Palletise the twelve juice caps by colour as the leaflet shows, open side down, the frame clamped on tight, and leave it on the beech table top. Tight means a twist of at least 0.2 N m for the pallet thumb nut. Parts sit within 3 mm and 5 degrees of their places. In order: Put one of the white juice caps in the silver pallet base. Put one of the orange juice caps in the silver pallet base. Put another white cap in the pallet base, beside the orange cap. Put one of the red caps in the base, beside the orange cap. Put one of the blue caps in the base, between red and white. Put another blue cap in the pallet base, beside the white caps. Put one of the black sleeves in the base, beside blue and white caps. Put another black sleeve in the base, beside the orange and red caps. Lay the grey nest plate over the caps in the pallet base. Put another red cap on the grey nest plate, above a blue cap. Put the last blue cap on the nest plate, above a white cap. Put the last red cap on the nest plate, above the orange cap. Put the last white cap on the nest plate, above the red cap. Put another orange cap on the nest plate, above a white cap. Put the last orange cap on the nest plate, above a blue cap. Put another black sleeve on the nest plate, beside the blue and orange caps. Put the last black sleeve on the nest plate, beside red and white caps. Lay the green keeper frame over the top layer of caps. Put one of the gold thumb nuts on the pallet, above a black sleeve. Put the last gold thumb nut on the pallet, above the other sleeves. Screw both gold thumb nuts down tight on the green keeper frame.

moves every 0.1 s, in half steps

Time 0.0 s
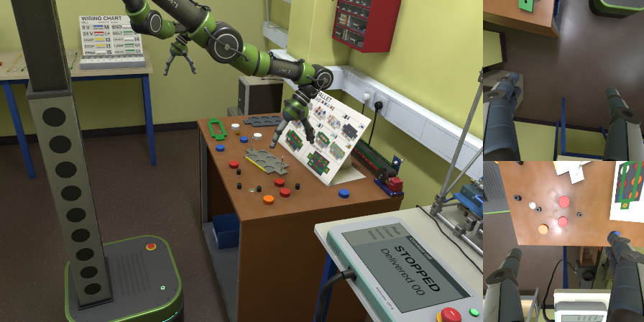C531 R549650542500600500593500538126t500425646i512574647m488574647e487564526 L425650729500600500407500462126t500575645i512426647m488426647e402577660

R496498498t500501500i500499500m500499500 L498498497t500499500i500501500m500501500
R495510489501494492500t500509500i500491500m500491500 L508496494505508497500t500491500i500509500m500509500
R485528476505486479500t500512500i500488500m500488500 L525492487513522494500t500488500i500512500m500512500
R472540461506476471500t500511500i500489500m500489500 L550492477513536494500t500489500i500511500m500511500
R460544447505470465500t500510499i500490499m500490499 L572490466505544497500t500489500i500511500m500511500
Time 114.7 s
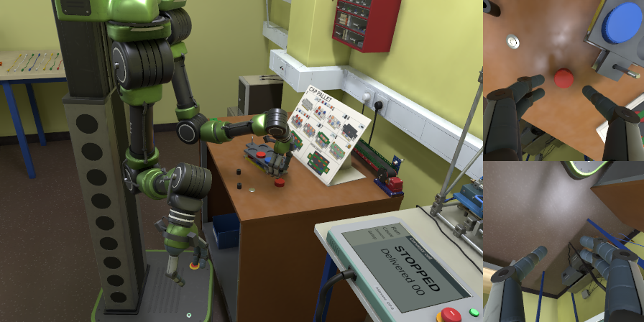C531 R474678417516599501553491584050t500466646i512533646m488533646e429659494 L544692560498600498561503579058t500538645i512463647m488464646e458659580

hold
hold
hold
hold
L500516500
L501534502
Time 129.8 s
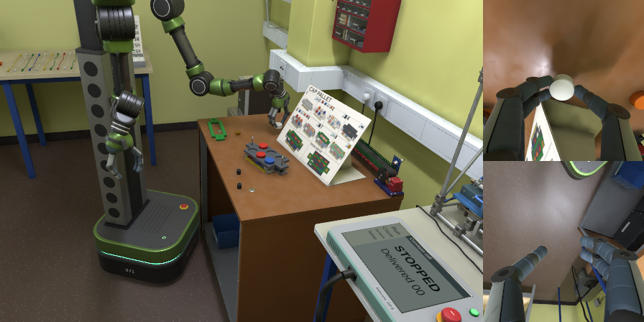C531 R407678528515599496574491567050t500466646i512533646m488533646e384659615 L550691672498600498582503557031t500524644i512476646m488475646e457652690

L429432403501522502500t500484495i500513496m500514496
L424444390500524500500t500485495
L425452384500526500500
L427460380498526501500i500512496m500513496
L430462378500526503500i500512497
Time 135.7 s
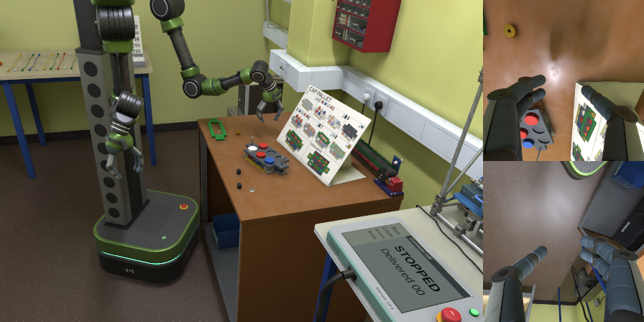C531 R407678528515599497574491567050t500466646i512533646m488533646e384659615 L539680661497600498594504533055t500537646i512465646m488465646e450654688

L573516642502484499500
L574516639502482499500
L574516636502482499500
L578518634502482499500
L580520634502482499500
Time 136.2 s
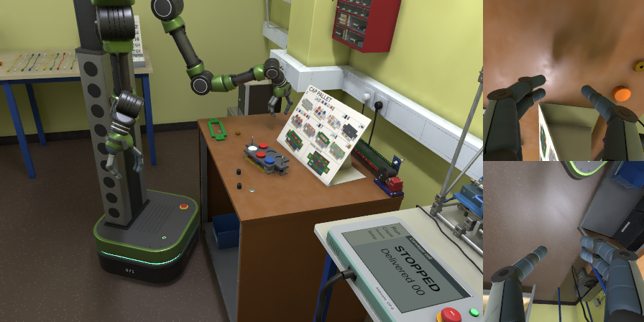C531 R407678528515599496574491567050t500466646i512533646m488533646e384659615 L554684688497600498590504543055t500537646i512465646m488465646e457652695

L582522633502482499500
L582524633502484499500
L583524630500484497500
L582524626500484497500
L577526619500484497500
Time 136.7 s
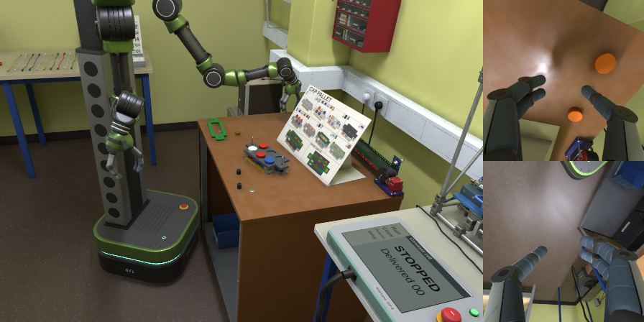C531 R407678528515599496574491567050t500466646i512533646m488533646e384659615 L571689713497600498585504553055t500537646i512465646m488465646e470645702

L569526608502486499500
L557524587502488499500
L545520566500490497500
L529514541
hold
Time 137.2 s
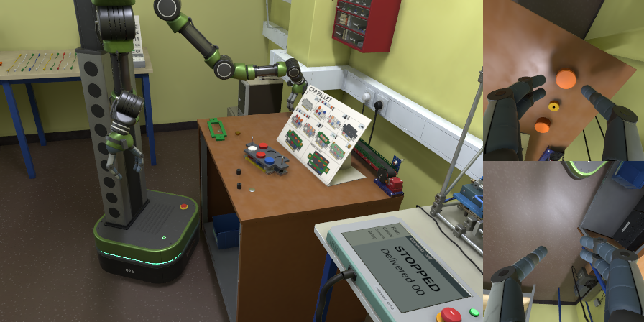C531 R407678528515599496574491567050t500466646i512533646m488533646e384659615 L581693728497600498581503559055t500537646i512465646m488465646e481636709

hold
hold
L500496500500500500500
hold
hold
L497514500t500502500i500498500m500498500
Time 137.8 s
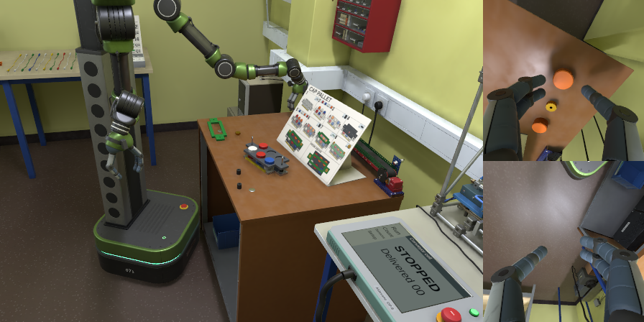C531 R407678528515599496574491567050t500466646i512533646m488533646e384659615 L581693728498600498580503559055t500537646i512465646m488465646e482635709

L496530498
L494542499
L496542498
L496530498
L497516500
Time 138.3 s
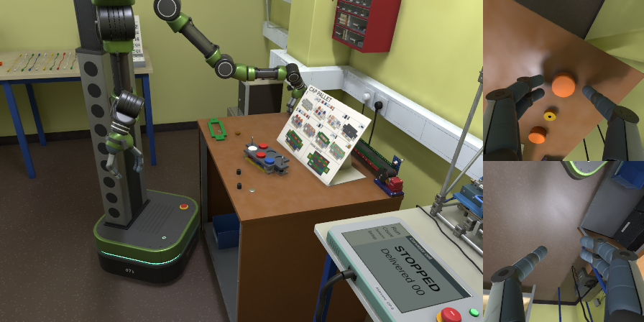C531 R407678528515599496574491567050t500466646i512533646m488533646e384659615 L581700728498600498580503559058t500538646i512463646m488463646e483635709

hold
hold
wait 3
L499498498
L498498497
hold
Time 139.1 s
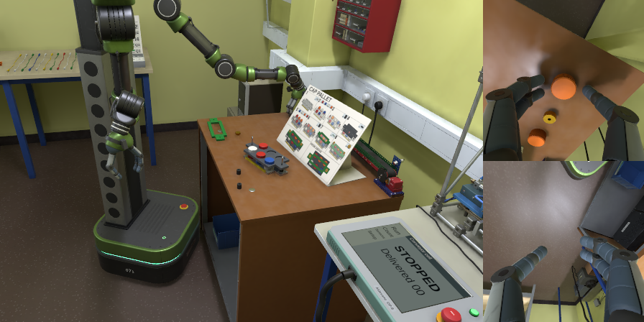C531 R407678528515599496574491567050t500466646i512533646m488533646e384659615 L581701728498600498580503559058t500538646i512463646m488463646e482635709

hold
hold
Lt500496500i500504500m500504500
L500496500t500488500i500512500m500512500
Lt500488500
Lt500495500i500503500m500503500
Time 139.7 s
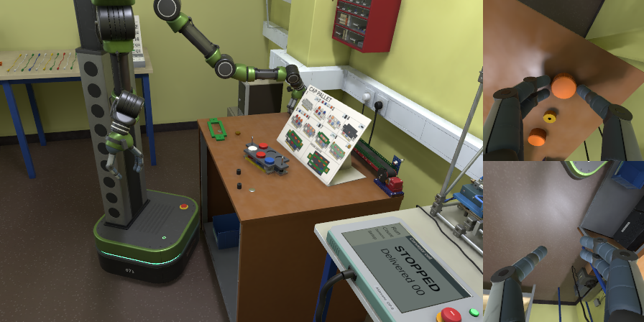C531 R407678528515599496574491567050t500466646i512533646m488533646e384659615 L581701728498600498580503559038t500528646i512473646m488473646e483635709

L498496501t500493498i500505499m500505499
L498488501t500496500i500503500m500503500
L497464500t500494498i500504499m500504499
L497440495t500487496i500510498m500509498
L482432478500502500500t500480492i500516495m500515495
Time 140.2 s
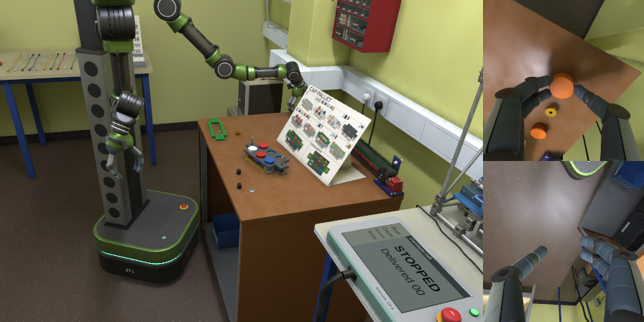C531 R407678528515599496574491567050t500466646i512533646m488533646e384659615 L581696727498600498580503559032t500523644i512474646m488475646e482635709

L463436458500506500500
L439448428501512502500t500482494m500515496
L421458406501516502500t500483495
L414466392501518502500t500484495
L410472387498520501500i500515496
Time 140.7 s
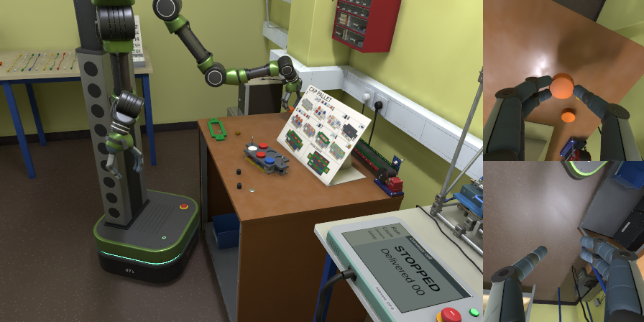C531 R407678528515599496574491567050t500466646i512533646m488533646e384659615 L569686713498600499585502552031t500523644i512475646m488475646e472644704

L411476382498520501500m500514496
L415478377498522501500t500485495i500514496m500513496
L419478371498522501500
L423480368498522501500m500513497
L428482367500522503500t500486496i500513497
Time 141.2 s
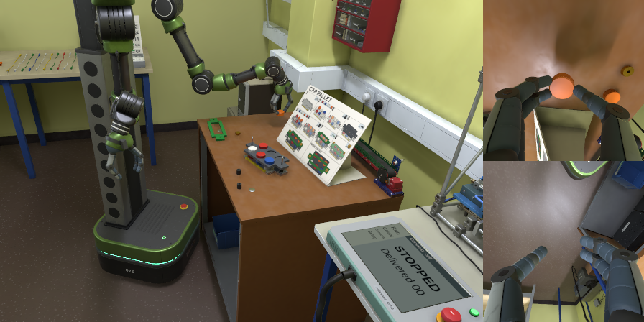C531 R407678528515599496574491567050t500466646i512533646m488533646e384659615 L554682688498600499592502540031t500523644i512475646m488475646e458652696

L432484367500524503500
L437482366500524500500
L438482365498524501500
L443482361498526501500t500486496i500512497m500511497
L448484358498526501500t500487496i500511497
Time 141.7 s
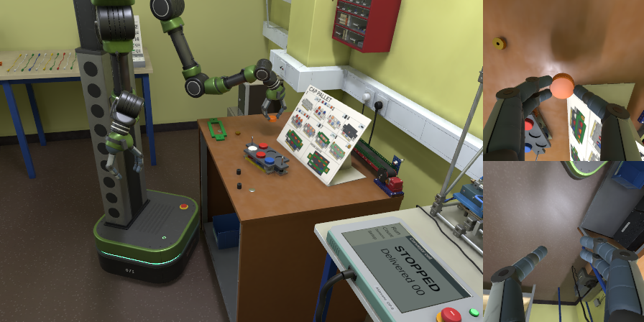C531 R407678528515599496574491567050t500466646i512533646m488533646e384659615 L542679662497600500597503524031t500524645i512475646m488475646e452654689

L457488354500528500500m500510497
L464492352500528500500t500488496
L471496352498528501500
L476498353498528501500
L483500352498530501500
